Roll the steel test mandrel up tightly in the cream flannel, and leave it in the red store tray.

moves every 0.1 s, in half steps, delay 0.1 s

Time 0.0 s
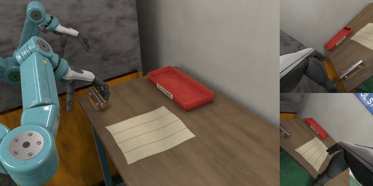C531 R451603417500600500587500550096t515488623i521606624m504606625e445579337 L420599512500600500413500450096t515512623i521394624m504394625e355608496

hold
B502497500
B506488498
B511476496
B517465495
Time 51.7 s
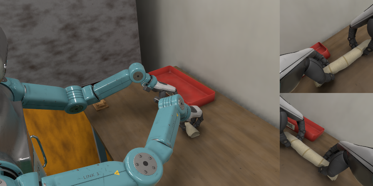C531 R535659448494596526588493547024t516524625i521564626m503563626e492615355 L521658479516596479408507463024t516476625i522436626m504437626e422633469

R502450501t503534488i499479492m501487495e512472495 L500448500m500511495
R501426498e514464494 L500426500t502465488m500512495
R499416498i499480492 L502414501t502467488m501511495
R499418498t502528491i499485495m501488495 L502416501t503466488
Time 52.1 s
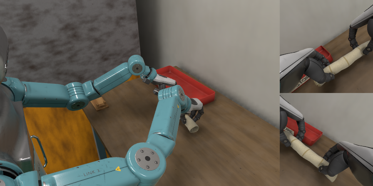C531 R535648447494596526588493547020t516526625i521560625m503563627e494610354 L521648479516596479408507463023t516475625i524438626m504437626e424630470

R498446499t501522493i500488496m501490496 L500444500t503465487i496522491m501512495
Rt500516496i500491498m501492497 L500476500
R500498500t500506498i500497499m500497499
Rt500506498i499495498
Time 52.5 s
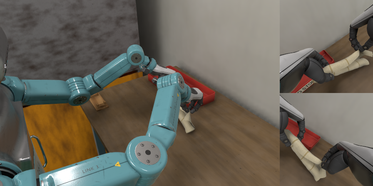C531 R535639448494596526588493547000t516541621i521554624m504554623e495605354 L521639479516597479407507463023t514475625i519439626m504436626e426625471

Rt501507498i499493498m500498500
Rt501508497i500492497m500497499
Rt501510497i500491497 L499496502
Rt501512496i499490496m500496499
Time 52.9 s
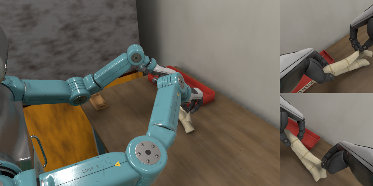C531 R535639447494596526588493547000t516541622i521554624m504552623e495605354 L522639479516596479407507463023t514476625i519439626m504436626e426624471

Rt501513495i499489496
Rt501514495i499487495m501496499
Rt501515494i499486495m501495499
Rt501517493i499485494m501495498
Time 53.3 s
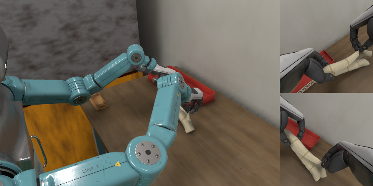C531 R535639447494596526588493547000t516542622i521555625m504551624e495605354 L522639479516596479407507463023t514476625i519439626m504436626e426624471

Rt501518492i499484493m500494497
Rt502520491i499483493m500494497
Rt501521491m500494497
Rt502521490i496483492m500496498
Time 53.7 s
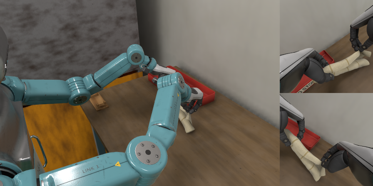C531 R535639447494596526588493547000t516544622i525553625m504547622e495605354 L521639479516596479407507463023t514476625i519439626m504436626e426624471

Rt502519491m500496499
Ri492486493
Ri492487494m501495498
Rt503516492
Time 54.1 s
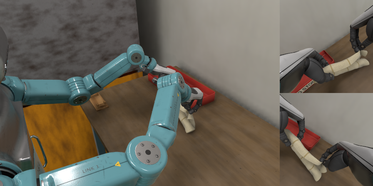C531 R535639447494596526588493547000t515549620i527550624m504546623e495605354 L522639479516596479407507463023t514476625i519439626m504436626e426624471

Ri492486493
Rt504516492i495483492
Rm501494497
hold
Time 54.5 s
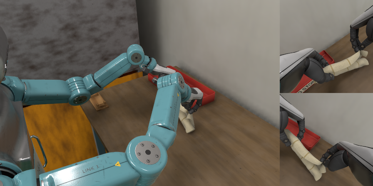C531 R535639447494596526588493547000t514549620i524552625m504547623e495605354 L522639479516596479407507463023t515476625i519439626m504436626e426624471

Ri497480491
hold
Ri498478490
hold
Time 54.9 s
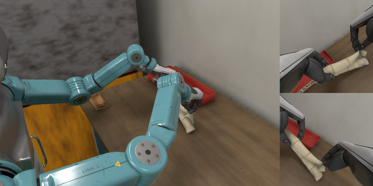C531 R535639448494596526588493547000t514549621i521554626m505547623e495605354 L522639479516596479407507463023t515476625i519439626m504437626e426624471

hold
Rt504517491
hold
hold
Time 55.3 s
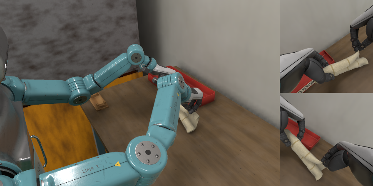C531 R535639447494596526588493547000t515549621i522554626m505546623e495605354 L522639479516596479407507463023t515476625i519439626m504437626e426624471

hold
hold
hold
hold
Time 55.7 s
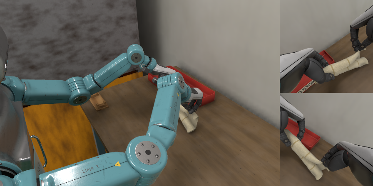C531 R535639447494596526588493547000t515549621i522554626m505546623e495605354 L522639479516596479407507463023t515476625i519439626m504437626e426624471

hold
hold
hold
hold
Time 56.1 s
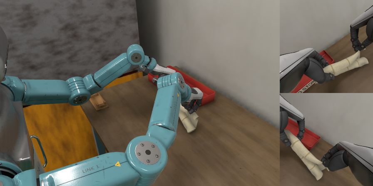C531 R535639447494596526588493547000t515549621i522554626m505546623e495605354 L522639479516596479407507463023t515476625i519439626m504437626e426624471

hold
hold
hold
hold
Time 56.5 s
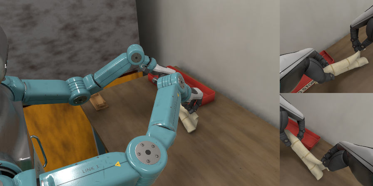C531 R535639447494596526588493547000t515549621i522554626m505546623e495605354 L522639479516596479407507463023t515476625i519439626m504437626e426624471

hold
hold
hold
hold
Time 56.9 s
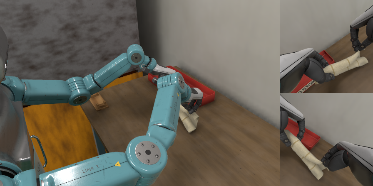C531 R535639447494596526588493547000t515549621i522554626m505546623e495605354 L522639479516596479407507463023t516476625i518439626m504437626e426624471

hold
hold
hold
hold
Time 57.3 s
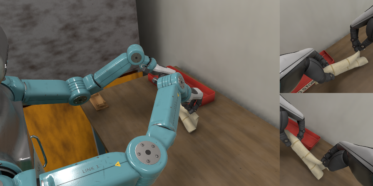C531 R535639447494596526588493547000t515549621i522554626m505546623e495605354 L522639479516596479407507463023t516476625i518439626m504437626e426624471

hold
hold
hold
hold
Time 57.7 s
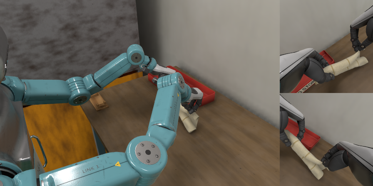C531 R535639447494596526588493547000t515549621i522554626m505546623e495605354 L522639479516596479407507463023t516476625i518439626m504437626e426624471

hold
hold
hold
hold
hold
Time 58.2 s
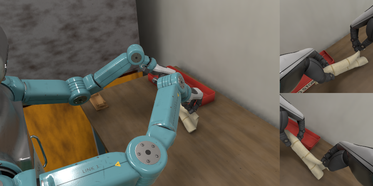C531 R535639447494596526588493547000t515549621i522554626m505546623e495605354 L522639479516596479407507463023t516476625i518439626m504437626e426624471

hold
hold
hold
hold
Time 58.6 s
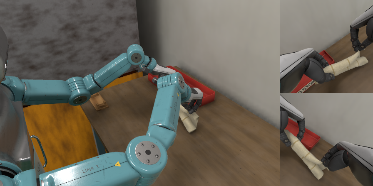C531 R535639447494596526588493547000t515549621i522554626m505546623e495605354 L522639479516596479407507463023t516476625i518439626m504437626e426624471

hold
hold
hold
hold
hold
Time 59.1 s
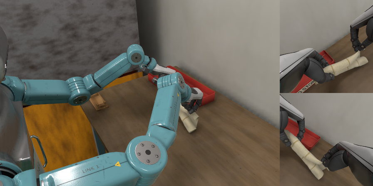C531 R535639447494596526588493547000t515549621i522554626m505546623e495605354 L522639479516596479407507463023t516476625i518439626m504437626e426624471

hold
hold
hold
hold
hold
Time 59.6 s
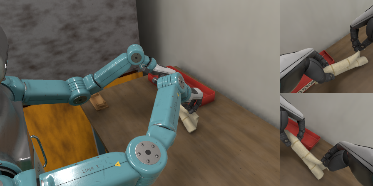C531 R535639447494596526588493547000t515549621i522554626m505546623e495605354 L522639479516596479407507463023t516476625i518439626m504437626e426624471

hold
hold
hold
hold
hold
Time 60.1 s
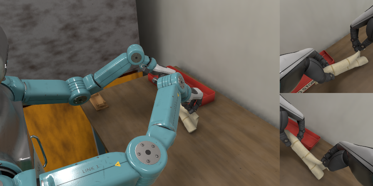C531 R535639447494596526588493547000t515549621i522554626m505546623e495605354 L522639479516596479407507463023t516476625i518439626m504437626e426624471

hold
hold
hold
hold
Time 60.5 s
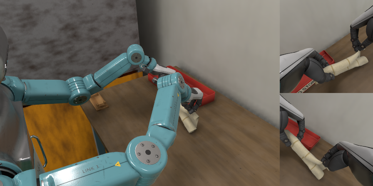C531 R535639447494596526588493547000t515549621i522554626m505546623e495605354 L522639479516596479407507463023t516476625i518439626m504437626e426624471

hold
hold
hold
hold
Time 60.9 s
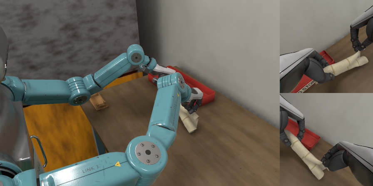C531 R535639447494596526588493547000t515549621i522554626m505546623e495605354 L522639479516596479407507463023t516476625i518439626m504437626e426624471

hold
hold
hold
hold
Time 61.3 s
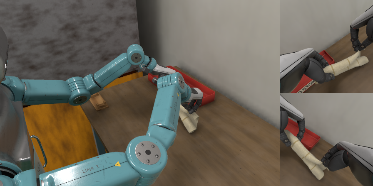C531 R535639447494596526588493547000t515549621i522554626m505546623e495605354 L522639479516596479407507463022t516476625i518439626m504437626e426624471

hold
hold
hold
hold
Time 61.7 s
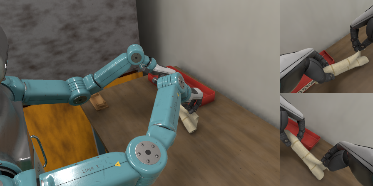C531 R535639447494596526588493547000t515549621i522554626m505546623e495605354 L522639479516596479407507463022t516476625i518439626m504437626e426624471

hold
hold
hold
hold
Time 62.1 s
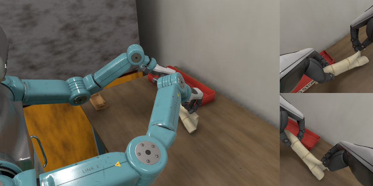C531 R535639447494596526588493547000t515549621i522554626m505546623e495605354 L522639479516596479407507463022t516476625i518439626m504437626e426624471

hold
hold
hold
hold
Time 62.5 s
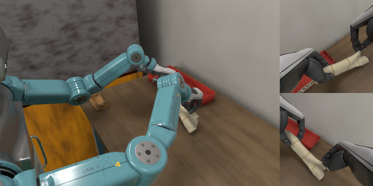C531 R535639447494596526588493547000t515549621i522554626m505546623e495605354 L522639479516596479407507463022t516476625i518439626m504438626e426624471

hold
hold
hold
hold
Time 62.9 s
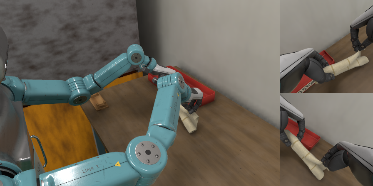C531 R535639447494596526588493547000t515549621i522554626m505546623e495605354 L522639479516596479407507463022t516476625i518439626m504438626e426624471

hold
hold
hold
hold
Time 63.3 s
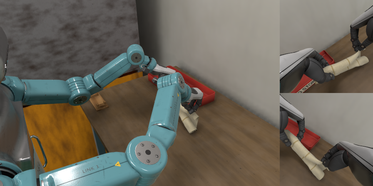C531 R535639447494596526588493547000t515549621i522554626m505546623e495605354 L522639479516596479407507463022t516476625i518439626m504438626e426624471

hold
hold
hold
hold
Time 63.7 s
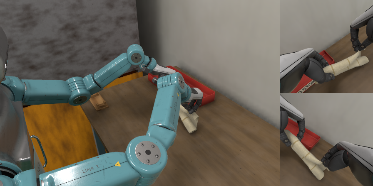C531 R535639447494596526588493547000t515549621i522554626m505546623e495605354 L522639479516596479407507463022t516476625i518439626m504438626e426624471

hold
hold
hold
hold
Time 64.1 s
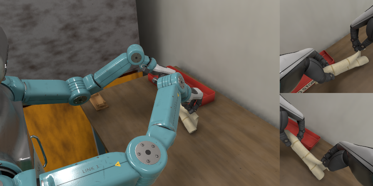C531 R535639447494596526588493547000t515549621i522554626m505546623e495605354 L522639479516596479407507463022t516476625i518439626m504438626e426624471

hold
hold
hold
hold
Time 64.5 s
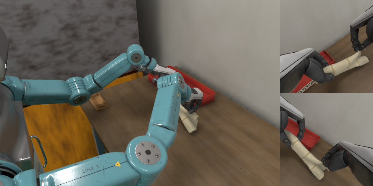C531 R535639447494596526588493547000t515549621i522554626m505546623e495605354 L522639479516596479407507463022t516476625i518439626m504438626e426624471

hold
hold
hold
hold
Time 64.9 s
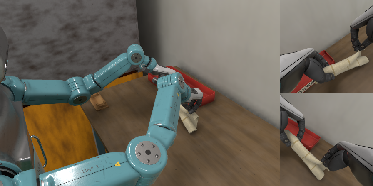C531 R535639447494596526588493547000t515549621i522554626m505546623e495605354 L522639479516596479407507463022t516476625i518439626m504438626e426624471

hold
hold
hold
hold
